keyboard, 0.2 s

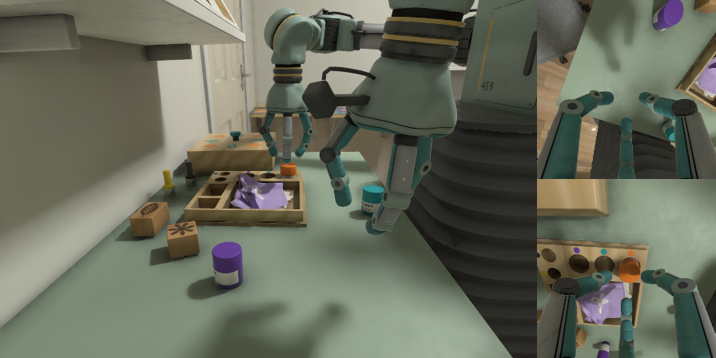R 34 173 633, -3 100 2, 84 3 -53, 47, tips 0 -32 147, 27 16 146, -27 16 146. L 106 141 289, -12 98 13, -80 -17 57, 42, tips 0 29 146, 26 -15 147, -25 -15 146. Base. Camera 261, -1 35 94, 100 3 0

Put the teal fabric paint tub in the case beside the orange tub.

R> a14 r3 s13 k1 q7 j3
